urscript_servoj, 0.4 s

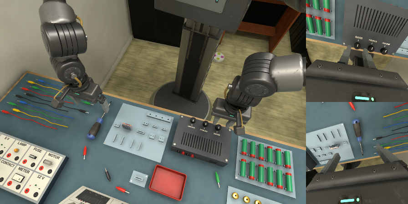R joints 103 13 -123 77 -63 19 -37, 606 -172 162, 0 0 -100, 20 -98 0, 110. L joints 101 39 -124 126 -63 -8 3, 412 275 114, 0 0 -100, 20 -98 0, 36. Torso joints 779. Base. Camera 777 200 719, -45 -28 -85, -50 86 -2
servoj([1.7989, 0.2324, -2.1459, 1.3495, -1.1043, 0.3275, -0.6436]) # right
rq_move(0) # right
servoj([1.7686, 0.6789, -2.1643, 2.1914, -1.1000, -0.1338, 0.0594]) # left
rq_move(172) # left
set_torso([0.779])
set_base([0.000, 0.000, 0.0000])

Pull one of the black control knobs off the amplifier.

servoj([1.7986, 0.2317, -2.1461, 1.3481, -1.1042, 0.3281, -0.6443]) # right
servoj([1.7551, 0.6761, -2.1657, 2.1860, -1.0951, -0.1454, 0.0577]) # left
set_base([0.000, 0.000, -0.0003])
